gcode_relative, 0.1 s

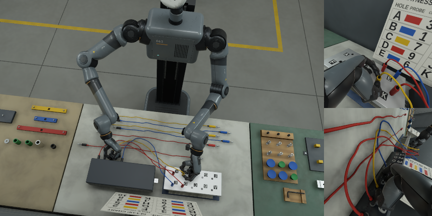R 664 -269 38, 76 -23 -61, 13 97 -21, 1, tips 15 33 107, 25 56 110, 6 45 63, -14 43 56. L 709 136 102, 41 -61 -68, -74 -66 15, 1, tips 16 -33 107, 25 -56 110, 6 -45 63, -14 -42 56. Base. Camera 965 22 1394, -44 -3 -90, -12 99 3

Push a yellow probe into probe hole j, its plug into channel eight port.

T1 G91 G1 X0.6 Y0.0 Z0.0 A0.0 B0.0 C0.0 S0.0
T2 G91 G1 X-0.8 Y-0.8 Z-1.0 A0.0 B0.0 C0.0 S0.0
